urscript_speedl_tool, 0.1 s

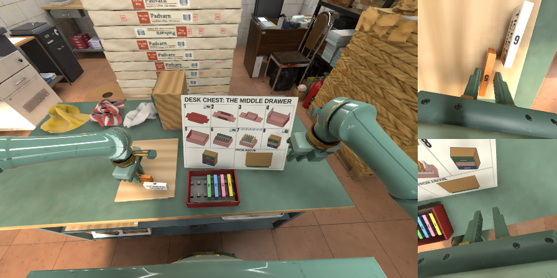R 279 423 273, -2 98 17, 100 1 1, 20. L -266 541 265, 0 100 0, -8 0 -100, 25. Base. Head -2 50. Camera 588, 0 77 64, 100 0 0

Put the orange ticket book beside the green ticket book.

speedl(in_tool([0.000, 0.000, 0.000, 0.00, 0.00, 0.00]), a=5) # right
rq_move(208) # right
speedl(in_tool([0.000, -0.003, 0.006, 0.00, 0.00, 0.00]), a=5) # left
rq_move(255) # left
set_base([0.000, 0.000, 0.00])
set_head([0.00, 0.00])
